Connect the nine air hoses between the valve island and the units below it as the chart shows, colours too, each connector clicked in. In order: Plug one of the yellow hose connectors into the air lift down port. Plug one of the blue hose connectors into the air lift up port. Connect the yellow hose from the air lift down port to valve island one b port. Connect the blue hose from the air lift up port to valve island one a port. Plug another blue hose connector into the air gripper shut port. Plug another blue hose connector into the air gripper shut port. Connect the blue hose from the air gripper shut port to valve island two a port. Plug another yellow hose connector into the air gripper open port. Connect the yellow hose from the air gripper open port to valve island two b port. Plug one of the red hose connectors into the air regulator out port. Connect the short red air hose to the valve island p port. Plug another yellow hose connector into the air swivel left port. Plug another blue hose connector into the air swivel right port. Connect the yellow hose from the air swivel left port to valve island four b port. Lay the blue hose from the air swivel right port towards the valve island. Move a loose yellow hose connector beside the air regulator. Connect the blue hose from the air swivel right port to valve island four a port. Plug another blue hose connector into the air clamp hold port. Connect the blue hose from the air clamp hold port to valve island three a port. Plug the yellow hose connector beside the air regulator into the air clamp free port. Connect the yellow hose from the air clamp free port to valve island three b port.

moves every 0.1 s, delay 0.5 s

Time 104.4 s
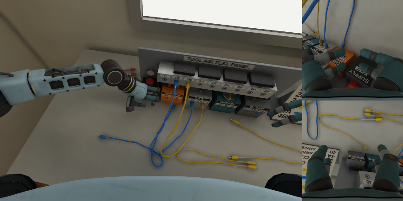C559 R612608296500600498400500499112t519434631i519566631m481566631r481434631e625561222 L498636327556583499418556514028t519522609i519478609m481478609r481522609e405570293 E500560

L461509465492455511500e487504484
L458509465491455510500e487503483
L456510465489455510500e488502484
L456510465487455509500
L458511467485455508500
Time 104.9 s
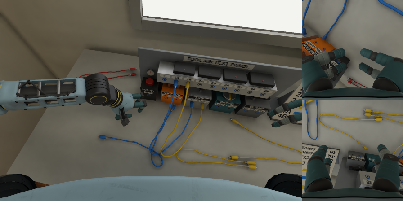C559 R612608296500600498400500499112t519434631i519566631m481566631r481434631e625561222 L483637317538591518415542468028t519522609i519478609m481478609r481522609e393567284 E500560

L463512470483457507500
L468514474482460506500
L476518480483466504500
L483520485486474502500
L490516491491484501500
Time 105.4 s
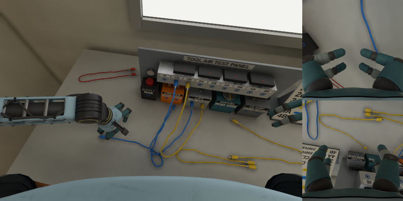C559 R612608296500600498400500499112t519434631i519566631m481566631r481434631e625561222 L467641304515597520445525421028t519522609i519478609m481478609r481522609e388568277 E500560

hold
L497504497
hold
hold
hold
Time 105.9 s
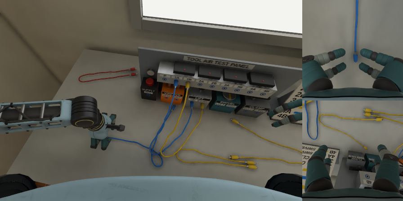C559 R612608296500600498400500499112t519434631i519566631m481566631r481434631e625561222 L457647296503600503486504401028t519522609i519478609m481478609r481522609e385570273 E500560

L501510499t500495500i500505500m500505500r500495500
L503520498500501500500
L503527498t500495500
L502526498t500495500i500505500m500505500r500495500
L500521498t500495500i500505500m500505500r500495500
L499516498t500495500i500505500
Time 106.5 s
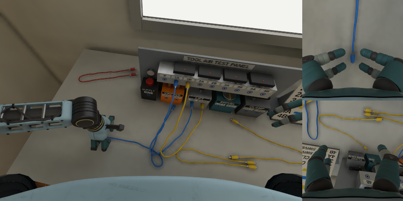C559 R612608296500600498400500499112t519434631i519566631m481566631r481434631e625561222 L456648295503600501491501400028t519522609i519478609m481478609r481522609e385571272 E500560

L499511499t500495500i500505500m500505500r500495500
Lt500495500i500504500m500499501r500501501
L498509500t500496501i500504501
Lt500496501i500504501
Lt500497501
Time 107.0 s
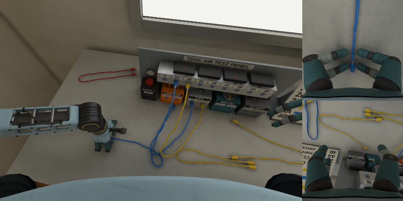C559 R612608296500600498400500499112t519434631i519566631m481566631r481434631e625561222 L456657294502600501490501401014t519515609i519485609m481484609r481516609e387575273 E500560

L498506500t500501501i500499501r500502502
L498504500t500498499i500504498m500504499r500496499
L498500499t500495496i500510494m500510495r500491495e500497502
L498492499t500492494i500513490m500513492r500487492
L499484499
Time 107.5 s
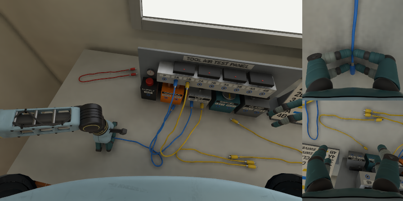C559 R612608297500600498400500499112t519434631i519566631m481566631r481434631e625561223 L456658295502600501490501401000t519507607i519491607m481487607r481513607e387575274 E500560

L499474499
L499469499t500492494m500512491r500487491
L500469499
L500474499i500512490
L500482500
hold
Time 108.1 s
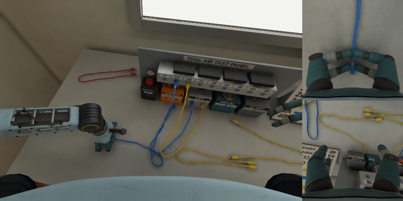C559 R612608296500600498400500499112t519434631i519566631m481566631r481434631e625561222 L456656294502600501490501401000t519507607i519493607m481488607r481512607e387574273 E500560

hold
hold
hold
hold
L489485502500506500500
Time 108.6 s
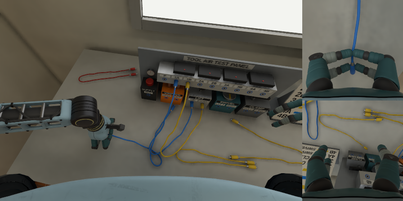C559 R612608296500600498400500499112t519434631i519566631m481566631r481434631e625561222 L457646294503600501490501401000t519507607i519493607m481488607r481512607e385570272 E500560

L477469506500512501500
L463450510500520501500
L455439513500524501500
L451432514500527501500
L450430514500528501500
L450429513500529501500
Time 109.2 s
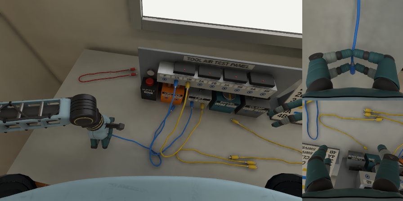C559 R612608296500600498400500499112t519434631i519566631m481566631r481434631e625561222 L456644294503600501489501401000t519507607i519493607m481488607r481512607e385569272 E500560

L452427514500529502500
L459422513502530504500
L469418512504530506500
L480413511508530509500
L489410510511530511500
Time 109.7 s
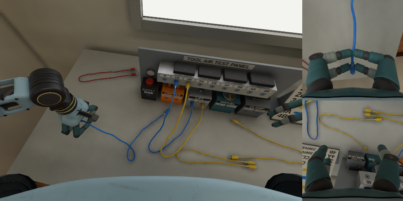C559 R612608296500600498400500499112t519434631i519566631m481566631r481434631e625561222 L440622300502600501461502408000t519507607i519493607m481488607r481512607e376556259 E500560

L496410509513529511500e504485517
L500411508515529511500e506482521
L502412506516529510500e506481520
L502412505517529509500r500488491e506480518
L502412505518529507500e507476514
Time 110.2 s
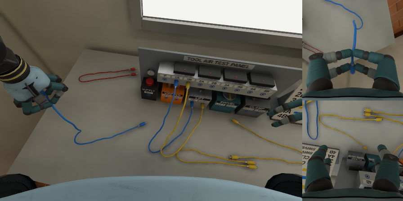C559 R612608296500600498400500499112t519434631i519566631m481566631r481434631e625561222 L425593305498600505429502430000t519507607i519493607m481488607r481512607e374549250 E500560

L501412507518528506500e506473509
L501416507518527504500e507473507
L502422506517526503500e508475507
L506436505514523502500
L511453503510520501500
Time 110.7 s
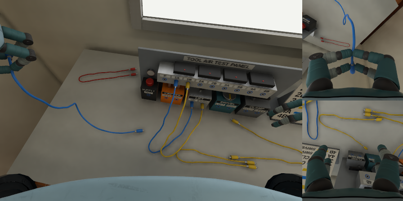C559 R612608296500600498400500499112t519434631i519566631m481566631r481434631e625561222 L424559309491596527407502462000t519506607i519493607m481488607r481511607e375543256 E500560

L522482501504515501500
L532508498498511500500m500513491
L543533496492508501500
L550550493487505501500
L554559491484504501500
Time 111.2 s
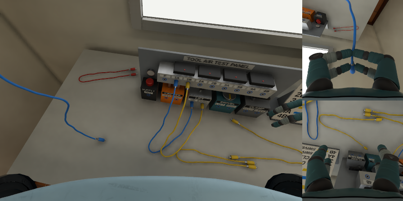C559 R612608296500600498400500499112t519434631i519566631m481566631r481434631e625561222 L425528313500587549400501497000t519506607i519493607m481488607r481511607e378533260 E500560

L557563489483503502500e517499531
L558565489482503502500e521499535
L559567489482503502500
L559568489482503502500
L559570489482503502500
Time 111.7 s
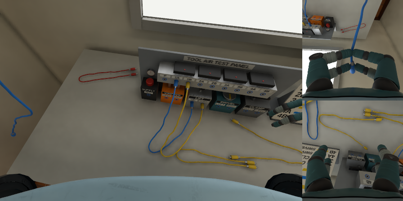C559 R612608296500600498400500499112t519434631i519566631m481566631r481434631e625561222 L438531313506588546401500512000t519506607i519493607m481489607r481511607e381531266 E500560

L558571490482503501500
L556571491483503500500e541519542
L551573494484503495500e533528533
L545575498486502490500e522535523
L534575504489502483500
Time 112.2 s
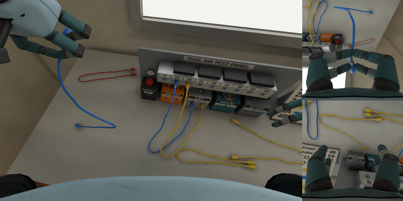C559 R612608296500600498400500499112t519434631i519566631m481566631r481434631e625561222 L460555310504597525401500516000t519506607i519493607m481489607r481511607e390531279 E500560

L525574509492501478500
L519576514495501475500
L516579517497500473500
L513583520497500473500e483551481
L512583521498500474500
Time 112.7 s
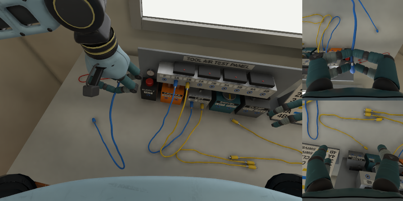C559 R612608296500600498400500499112t519434631i519566631m481566631r481434631e625561222 L480583307506600503402505519000t519506607i519493607m481489607r481511607e403539294 E500560

L517577519498500477500t500493495i500511492m500510493r500489493
L526568515499500481500t500495497i500508495m500507495r500492495
L544555509500499487500t500496498i500505497m500505497r500495497
L561543503501499492500t500498500i500502499m500502500r500498500
L571533498m500501500e558526522
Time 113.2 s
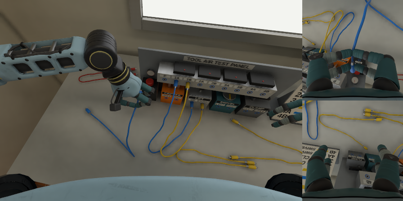C559 R612608296500600498400500499112t519434631i519566631m481566631r481434631e625561222 L491612312535593493408536519000t519506607i519493607m481489607r481511607e400558292 E500560

L572527495m500502499r500498499e561521520
L560524495e554517514
L544522496i500504498e543514508
L526516501
L513509506r500497498
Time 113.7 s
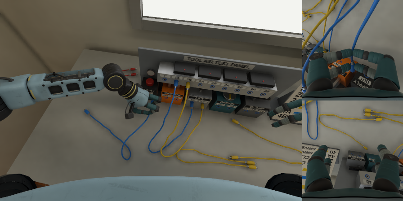C559 R612608296500600498400500499112t519434631i519566631m481566631r481434631e625561222 L504637317555583490419556518000t519507608i519493608m481489607r481511608e406574292 E500560

L506504508
L502502508
L501501505
hold
hold
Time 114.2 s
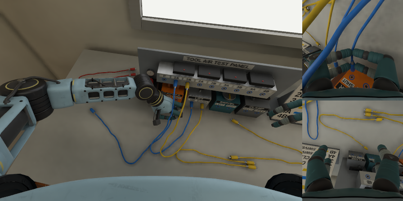C559 R612608296500600498400500499112t519434631i519566631m481566631r481434631e625561222 L525646316556582490420557518000t519507609i519492608m481488608r481512608e424581297 E500560

hold
hold
L495495494
L488491489
L473484489
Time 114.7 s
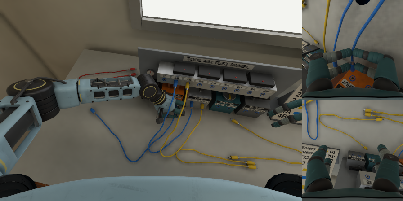C559 R612608296500600498400500499112t519434631i519566631m481566631r481434631e625561222 L527648319557582491420557518000t519507609i519492609m481488608r481512608e427581298 E500560

L457480493
L443477498
L436477501500500501500
L441480501500500504500e456479486
L451486500500500509500
L465494499501500515500
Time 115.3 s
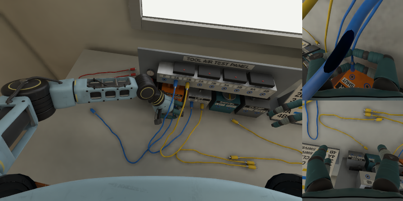C559 R612608296500600498400500499112t519434631i519566631m481566631r481434631e625561222 L524646317556582491420557518000t519507609i519492609m481488608r481512608e423580297 E500560

L474501498502500520500
L481507498503500523500
L486511497503500525500
L488516498503500526500
L491521498504500526500
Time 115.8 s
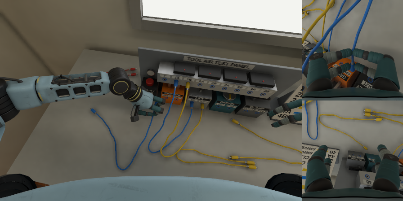C559 R612608296500600498400500499112t519434631i519566631m481566631r481434631e625561222 L503638317554584492418555518000t519507609i519492609m481488608r481512608e406573292 E500560

L494529499504500525500
L496536499504500522500
L498538500503500516500
L498535499502500510500e525511504
L498524499
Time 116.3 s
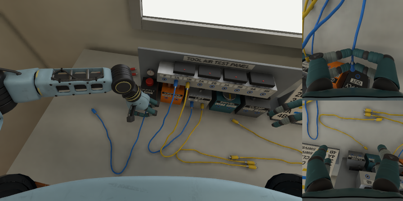C559 R612608296500600498400500499112t519434631i519566631m481566631r481434631e625561222 L495640317529596495406529519000t519507609i519492609m481488608r481512608e409569296 E500560

hold
L499505499
Lm500503499
Lt500497498
hold
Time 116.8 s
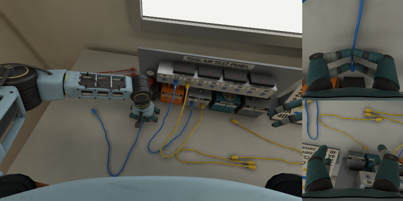C559 R612608296500600498400500499112t519434631i519566631m481566631r481434631e625561222 L493653317503600498402503519000t519507609i519492609m481488608r481512608e422572300 E500560

hold
L499500499t500502499i500499499m500499500r500501500
L500499499t500509500i500492500m500494501r500506501
Lt500513500i500487500m500490501r500510501
Lt500513500i500487500m500490501r500510501
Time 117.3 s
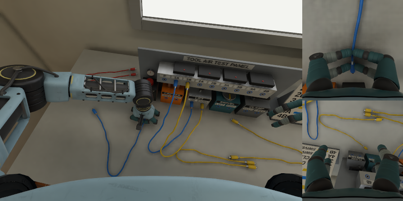C559 R612608296500600498400500499112t519434631i519566631m481566631r481434631e625561222 L492657317501600499402501519000t519507609i519492609m481489607r481511608e424573301 E500560

Lt500508500i500491500m500493501r500507501
Li500496500
Lr500501500
hold
L499498499
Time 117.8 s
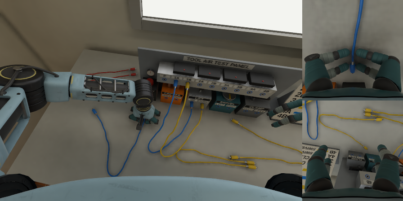C559 R612608296500600498400500499112t519434631i519566631m481566631r481434631e625561222 L493657317501600499402501519016t519516609i519484609m481483608r481517608e424573300 E500560

L499496499
L499491499
L499487499
L499483499
L499482499
L499483500
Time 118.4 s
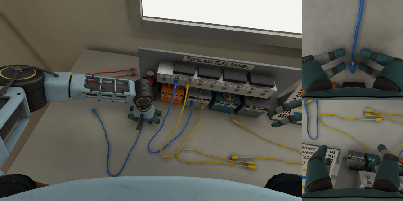C559 R612608296500600498400500499112t519434631i519566631m481566631r481434631e625561222 L493656317501600499402501519027t519522609i519478609m481478609r481522609e424573301 E500560

L499485500
L499490499
hold
hold
hold
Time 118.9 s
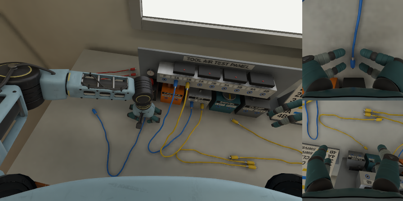C559 R612608296500600498400500499112t519434631i519566631m481566631r481434631e625561222 L493652317501600499402501519027t519522609i519478609m481478609r481522609e423571301 E500560

hold
L500510500499500500500t500495500i500505500m500505500r500495500
L500520501
L499527501t500495500i500505500m500505500
L499527501t500495500i500505500m500505500r500495500
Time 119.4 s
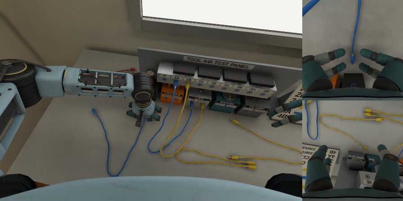C559 R612608296500600498400500499112t519434631i519566631m481566631r481434631e625561222 L493648317501600499402501519027t519522609i519478609m481478609r481522609e422569301 E500560

L499522499500501500500t500495500i500505500m500505500r500495500
L499517499t500495500i500505500m500505500
L499511498t500495500i500505500m500505500r500495500
L498509498t500495501i500505501m500499501r500501501
Lt500496501i500504501
Lt500496501i500504501
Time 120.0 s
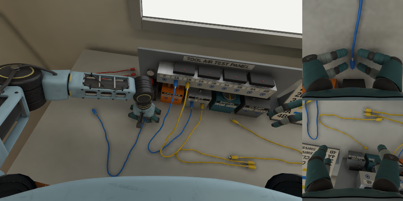C559 R612608296500600498400500499112t519434631i519566631m481566631r481434631e625561222 L493655317501600498402501519017t519516609i519483609m481483609r481517609e424573301 E500560

Lt500498501i500504501
L498507499t500498499i500504498m500504499r500496499
L498504498t500494496i500510493m500510494r500490494
L498500498t500491493i500514489m500514490r500486490
L498493498
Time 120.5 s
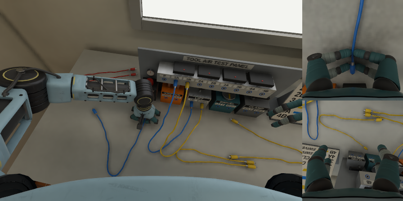C559 R612608297500600498400500499112t519434631i519566631m481566631r481434631e625561223 L493658318501600499402501520002t519508608i519491608m481487608r481513608e425574301 E500560

L499485498t500492494r500487491
L499475499m500513491e496486504
L498469498e494483504
L498469499e495483504
L498473499
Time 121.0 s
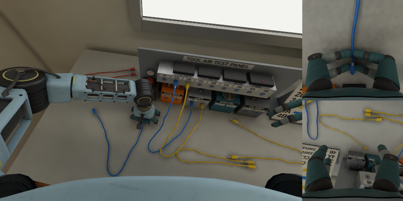C559 R612608296500600498400500499112t519434631i519566631m481566631r481434631e625561222 L493658318501600498402501520000t519507607i519492607m481488607r481512607e424574301 E500560

L498481500
hold
hold
hold
hold
